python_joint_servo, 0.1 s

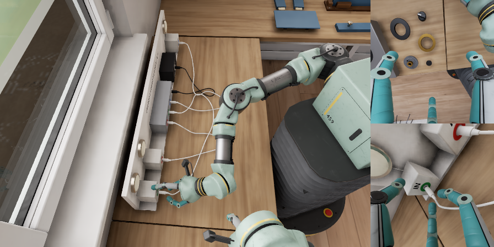R joints 88 -1 -109 67 70 -93 -48, 708 -17 771, 72 -29 -63, -59 23 -78, 57, tips 0 -68 147, 18 11 147, -18 11 146. L joints 118 34 -103 74 -111 123 -93, 561 244 991, 0 0 -100, 0 -100 0, 142, tips 0 82 147, 71 -41 147, -71 -41 147. Torso joints 207. Base. Camera 684 254 1690, -11 -50 -86, -96 29 -4
right.servo_j([1.532, -0.012, -1.906, 1.177, 1.227, -1.624, -0.837])
right.gripper.move(0.057)
right.move_thumb(0.000, -0.068, 0.147)
right.move_index(0.018, 0.011, 0.147)
right.move_middle(-0.018, 0.011, 0.146)
left.servo_j([2.055, 0.585, -1.796, 1.290, -1.945, 2.144, -1.624])
left.gripper.move(0.142)
left.move_thumb(0.000, 0.082, 0.147)
left.move_index(0.071, -0.041, 0.147)
left.move_middle(-0.071, -0.041, 0.147)
torso.move(0.207)
base.move(0.000, 0.000, 0.000)

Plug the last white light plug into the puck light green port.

right.servo_j([1.532, -0.013, -1.907, 1.177, 1.226, -1.624, -0.836])
right.gripper.move(0.050)
right.move_index(0.011, 0.007, 0.148)
right.move_middle(-0.011, 0.007, 0.147)
